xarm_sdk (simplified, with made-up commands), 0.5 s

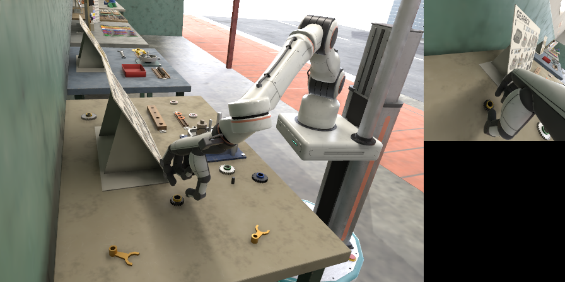R 650 441 38, 12 8 -99, 62 -79 1, 24, tips 24 36 155, 24 100 156, 9 62 106, -14 57 94, -30 55 85. Base. Camera 725 1117 534, -19 -87 -45, -98 16 9
arm.set_servo_cartesian([649.9, 440.6, 38.0, 179.2, -8.1, 38.1])
arm.set_gripper_position(149)
arm.move_thumb(23.9, 35.5, 154.5)
arm.move_index(23.7, 99.8, 156.1)
arm.move_middle(8.8, 61.7, 105.5)
arm.move_ring(-14.1, 57.5, 93.7)
arm.move_little(-30.5, 55.3, 84.6)
base.move(0.0, 0.0, 0.0)

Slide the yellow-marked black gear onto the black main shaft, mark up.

arm.set_servo_cartesian([659.9, 436.2, 16.7, 179.3, -9.3, 37.8])
arm.set_gripper_position(147)
arm.move_thumb(23.9, 34.7, 154.5)
arm.move_index(23.7, 97.9, 155.9)
arm.move_middle(9.1, 61.8, 105.7)
arm.move_ring(-14.2, 57.8, 93.7)
arm.move_little(-29.7, 55.3, 84.8)
